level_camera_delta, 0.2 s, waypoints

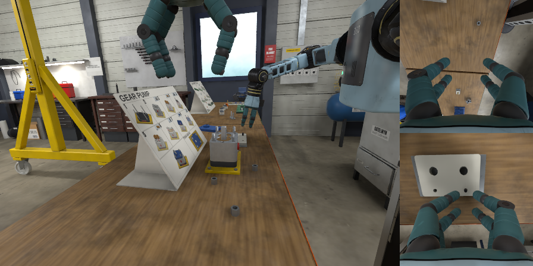R 216 219 907, -19 98 4, 22 0 98, 22, tips 19 -19 131, 19 19 131, -19 19 131, -19 -19 131. L -11 -17 281, 0 100 0, 99 0 -15, 57, tips 18 37 131, 19 -36 131, -19 -37 131, -19 37 131. Base. Camera 294, -1 27 96, 100 5 0

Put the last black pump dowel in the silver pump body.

R500509501501499501500t500500500i500500500m500500500r500500500 L500500500500500500501t500501500i500500500r500500500 B500500500
